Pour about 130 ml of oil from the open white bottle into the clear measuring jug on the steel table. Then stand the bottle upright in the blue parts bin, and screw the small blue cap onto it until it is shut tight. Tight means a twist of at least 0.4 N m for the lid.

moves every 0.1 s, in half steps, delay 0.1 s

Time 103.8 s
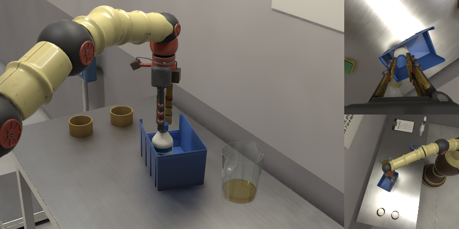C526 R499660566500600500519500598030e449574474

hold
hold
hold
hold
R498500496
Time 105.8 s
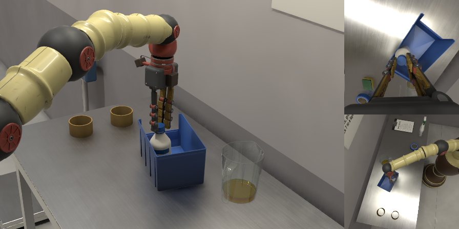C526 R497660565498600497577504564030e450578476

R485564487490586502500
R482562487490588502500
R480562487490570505500
R480562490492536506500
R483560489
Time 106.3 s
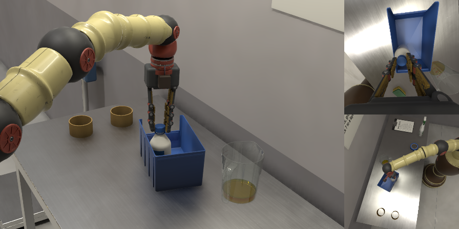C526 R497661564498600496598502518030e449578476

hold
R483560489495504509500
hold
hold
R487554491496504507500
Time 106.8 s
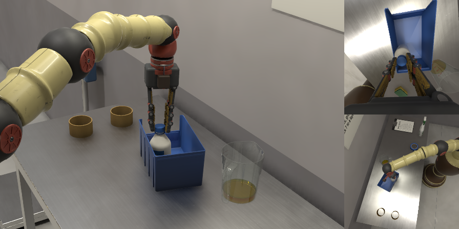C526 R497661564498600496599502517030e449578476

R492546490497504506500
R500536492500502503500
R505526491501502501500
R510516492504502498500
R512508492506502497500
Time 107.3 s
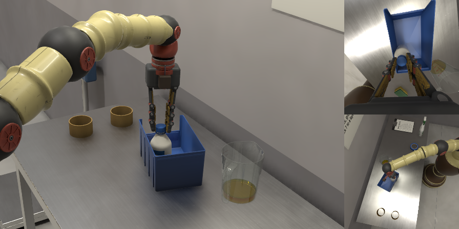C526 R498661564498600498599502516030e450576475

R511502494
R507498493504500496500
hold
hold
R497496494
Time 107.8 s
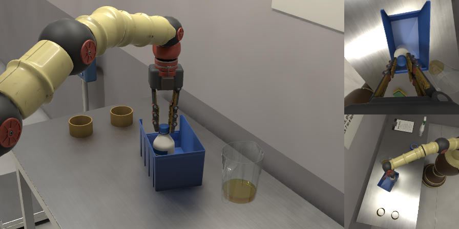C526 R500661564499600501599501516029e450572472

hold
R498496496499500499500
hold
hold
R498498496500500500530
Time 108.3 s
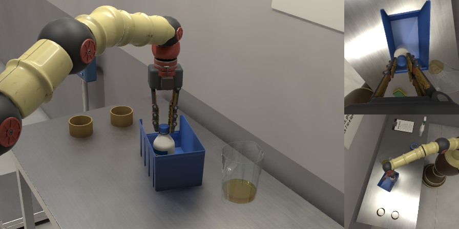C526 R500661564500600500599500516029e450572472

hold
hold
hold
hold
R498496496
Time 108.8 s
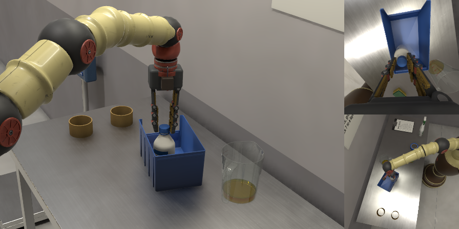C526 R500661564500600500599501516041e450573473

hold
hold
hold
hold
R499494489503502500540
